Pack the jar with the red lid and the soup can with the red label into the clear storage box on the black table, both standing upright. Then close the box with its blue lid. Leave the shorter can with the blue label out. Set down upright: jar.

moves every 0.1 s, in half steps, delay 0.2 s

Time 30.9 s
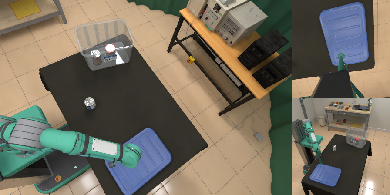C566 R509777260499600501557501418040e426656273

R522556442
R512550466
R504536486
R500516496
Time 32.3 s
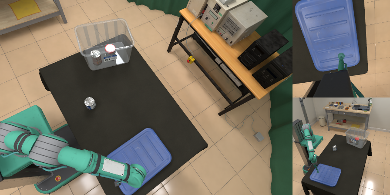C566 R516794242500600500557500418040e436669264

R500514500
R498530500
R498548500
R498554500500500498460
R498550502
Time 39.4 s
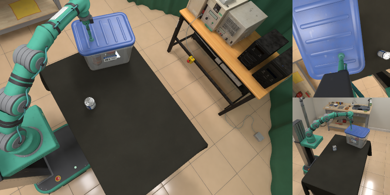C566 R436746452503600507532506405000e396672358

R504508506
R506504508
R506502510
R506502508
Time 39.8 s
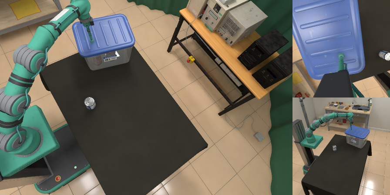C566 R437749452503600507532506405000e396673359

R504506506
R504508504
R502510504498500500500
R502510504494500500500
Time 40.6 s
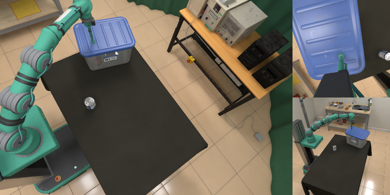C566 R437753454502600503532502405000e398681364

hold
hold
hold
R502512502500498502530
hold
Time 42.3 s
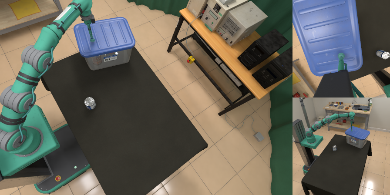C566 R437746453501600502532502405040e398679363

R482458462
R490472472
R496488486
hold
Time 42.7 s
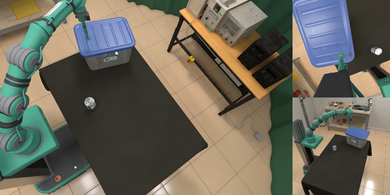C566 R433734444501600503532502405040e394665354

R500498498
hold
hold
hold
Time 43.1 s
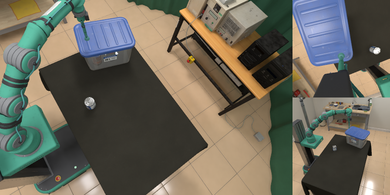C566 R432733443501600502532502405040e393664353

R500496494
hold
hold
R500498496
hold
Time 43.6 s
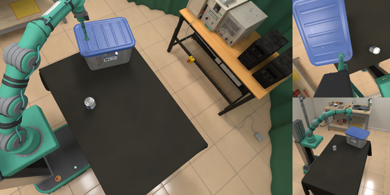C566 R432733442501600502532501405040e393663352

hold
hold
hold
hold
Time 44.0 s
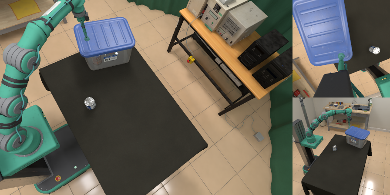C566 R432733442501600502532501405040e393663352

hold
hold
hold
hold
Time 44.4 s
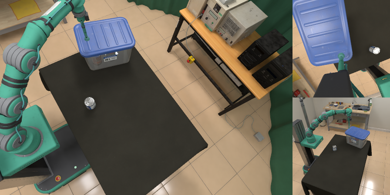C566 R432733442501600502532501405040e393663352

done
